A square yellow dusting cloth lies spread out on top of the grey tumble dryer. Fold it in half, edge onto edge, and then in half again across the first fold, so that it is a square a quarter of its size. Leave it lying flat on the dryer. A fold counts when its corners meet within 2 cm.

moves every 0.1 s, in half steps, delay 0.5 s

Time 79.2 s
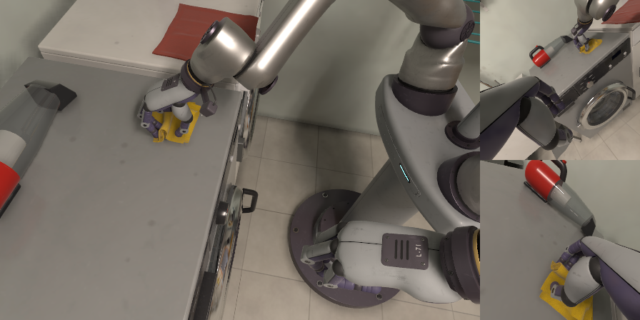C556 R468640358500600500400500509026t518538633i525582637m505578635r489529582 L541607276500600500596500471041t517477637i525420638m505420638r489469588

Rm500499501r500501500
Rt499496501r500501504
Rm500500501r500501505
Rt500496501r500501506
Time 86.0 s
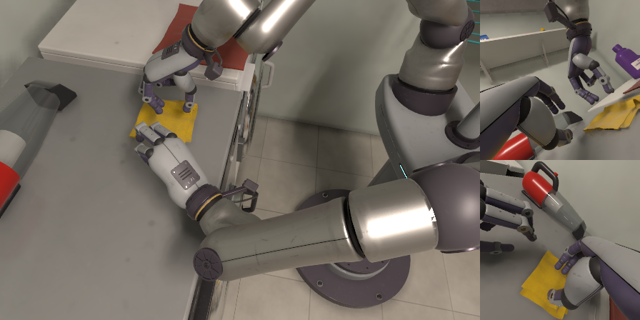C556 R469627364502600500400502504040t516523637i525580638m505579638r489531588 L463628338438549562535587466041t517477637i525420638m506420638r489469588

R496502528500490504500t500493500i501507500m500508500
R492506542498486504500t500491500i501509500m500509500
R490512550498486506500
R490518552500486506500
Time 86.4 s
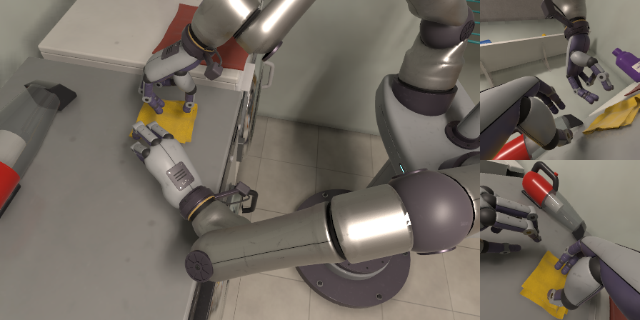C556 R470627364502600500400502504040t516523637i525580638m505579638r489531588 L462628339438547563533588466041t517477637i525420638m506420638r489469588

R494524548500486506500
R494522538500488504500
R496516526498488504500
R498508510
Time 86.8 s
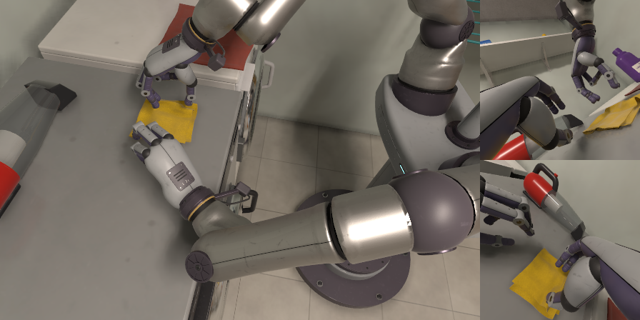C556 R468628371499600500400499497055t516516637i526587638m505587638r489531588 L462628339438547563533588466041t517477637i525420638m505420638r489469588

hold
hold
hold
R498510498500494502500
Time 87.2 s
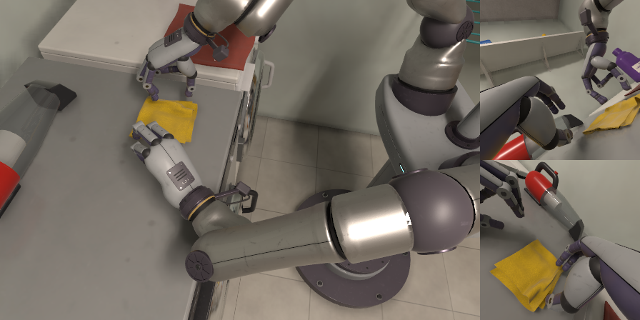C556 R466632380495600500401495487058t516514637i526589638m505589638r489531588 L462628339438547563533588466041t517477637i525420638m505420638r489469588

R500522496500490504500
R500526496500492504500
R502522498498496504500
R500520500498500504500
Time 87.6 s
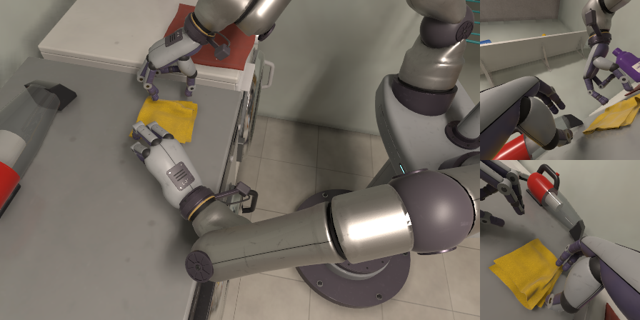C556 R466633381495600499401495485058t516514637i526589638m506589638r489531588 L462628339438547563533588466041t517477637i525420638m506420638r489469588

R502516500
R500510500
Rt501498500i500501500m500502500
Rt500491500i501507500m500507500
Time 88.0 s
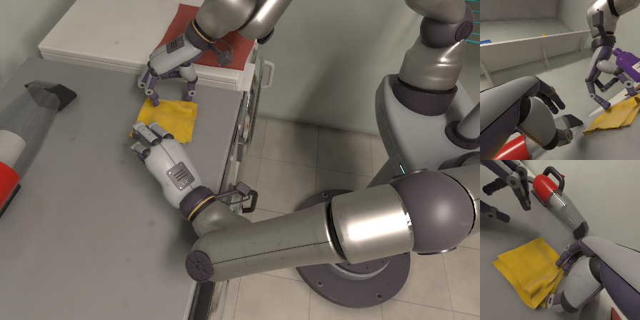C556 R466637380492600499402492480058t516514637i526589638m506589638r489531588 L462628339438547563533588466041t517477637i525420638m505420638r489469588

Rt500485500i501510500m500511500
Rt500484500
Rt500487499
Rt501491499
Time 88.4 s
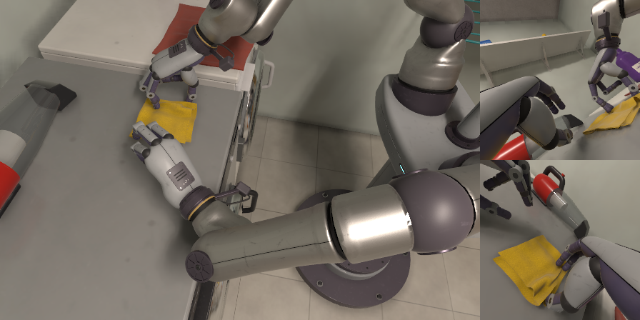C556 R466639380491600498402491480058t516515637i526589638m506589638r489531588 L462628339438547563533588466041t517477637i525420638m505420638r489469588

Rt501497500m500499500
Rt501507501i500498500m500497499r500500498
Rt501514501i500495500m500494499r500498495
Rt501519501i499492500m500492499
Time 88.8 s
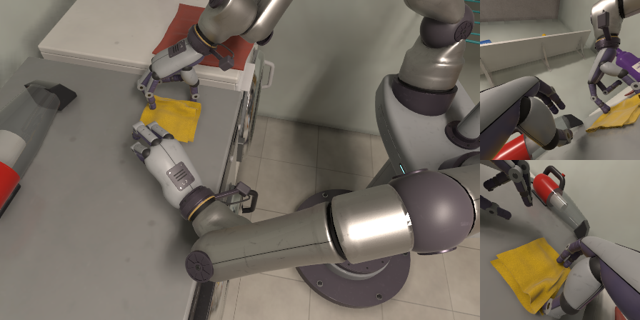C556 R466639380491600498402491480080t516502637i527598638m505599638r489531588 L462628339438547563533588466041t517477637i525420638m505420638r489469588

Rr500499495
Rt500510500i500496500m500496500r500499495
Ri500497500m500497500r500499495
Rt500502499i500497500m500497500r500499495
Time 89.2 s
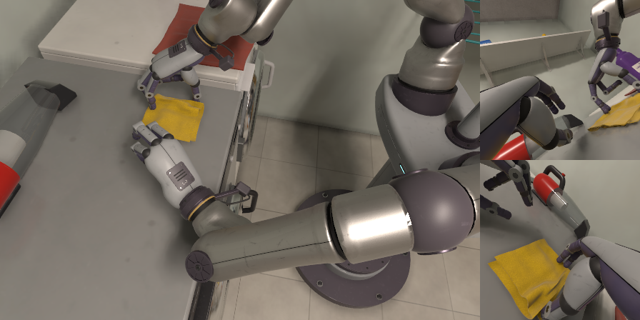C556 R467639380492600498402491480079t516501637i527597638m506597637r489530586 L462628339438547563533588466041t517477637i525420638m506420638r489469588

Ri500497499m500497500r500500495
R498500500i500497500r500501498
R498490500m500498500r500501502
R496476502500502500500r500501505
